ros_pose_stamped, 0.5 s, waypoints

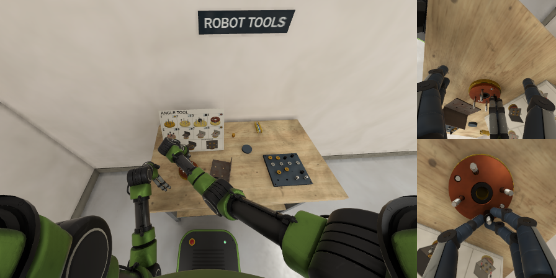R 539 159 56, -5 4 -100, -66 75 6, 2, tips 0 -11 144, 12 15 147, -12 3 145. L 427 263 97, 13 -22 -97, 86 50 0, 126, tips 0 75 145, 12 -74 147, -12 -74 147. Base. Head 0 52. Camera 109 2 846, 62 0 -79, 0 -100 0
right_pose: {position: {x: 0.5389, y: 0.1591, z: 0.0558}, orientation: {x: 0.355, y: -0.934, z: -0.028, w: 0.015}}
right_gripper: {position: 0.0024}
right_thumb: {thumb_x: 0.0000, thumb_y: -0.0108, thumb_z: 0.1442}
right_index: {index_x: 0.0115, index_y: 0.0148, index_z: 0.1465}
right_middle: {middle_x: -0.0115, middle_y: 0.0027, middle_z: 0.1447}
left_pose: {position: {x: 0.4270, y: 0.2626, z: 0.0972}, orientation: {x: 0.494, y: 0.860, z: -0.065, w: 0.114}}
left_gripper: {position: 0.1261}
left_thumb: {thumb_x: 0.0000, thumb_y: 0.0752, thumb_z: 0.1454}
left_index: {index_x: 0.0115, index_y: -0.0741, index_z: 0.1465}
left_middle: {middle_x: -0.0115, middle_y: -0.0741, middle_z: 0.1465}
base: {forward: 0.0000, left: 0.0000, turn_left: 0.000}
head: {pan: 0.001, tilt: 0.901}

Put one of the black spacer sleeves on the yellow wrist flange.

right_pose: {position: {x: 0.5400, y: 0.1592, z: 0.0456}, orientation: {x: 0.355, y: -0.934, z: -0.028, w: 0.014}}
right_gripper: {position: 0.0000}
right_thumb: {thumb_x: 0.0000, thumb_y: -0.0005, thumb_z: 0.1400}
right_index: {index_x: 0.0115, index_y: -0.0050, index_z: 0.1375}
right_middle: {middle_x: -0.0115, middle_y: 0.0043, middle_z: 0.1454}
head: {pan: -0.001, tilt: 0.901}
